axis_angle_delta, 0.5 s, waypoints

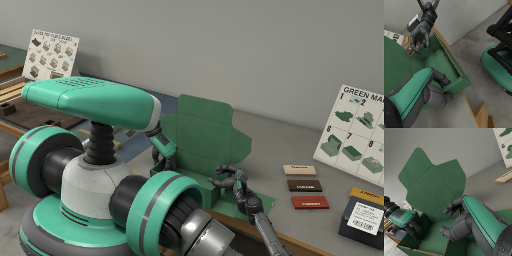R 481 -83 881, 3 97 -23, 99 0 14, 33, tips 15 23 124, 24 71 126, 7 71 125, -10 40 66, -21 39 60. L 450 122 845, -2 17 -99, -7 98 17, 5, tips 15 -37 124, 23 -57 124, 6 -57 123, -10 -43 54, -22 -42 51. Base. Camera -417 -610 1629, 72 50 -48, 56 -83 -2

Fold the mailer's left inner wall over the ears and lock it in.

right position: -0.1 0.2 -0.9; rotation: 0.60 0.80 -0.06 1.2; gripper: 2.6; thumb: -0.1 0.5 -0.1; index: 0.0 -0.4 -0.1; middle: -0.1 -0.5 -0.1; ring: 0.0 0.0 -0.2; little: 0.0 0.0 -0.2
left position: 0.0 0.0 0.2; rotation: -0.11 0.96 0.25 0.9; gripper: 0.0; thumb: 0.1 -0.8 -0.3; index: 0.0 0.2 0.0; middle: 0.0 0.0 0.1; ring: 0.0 0.0 0.1; little: 0.1 0.0 0.0
base: 0.0 0.0 0.0
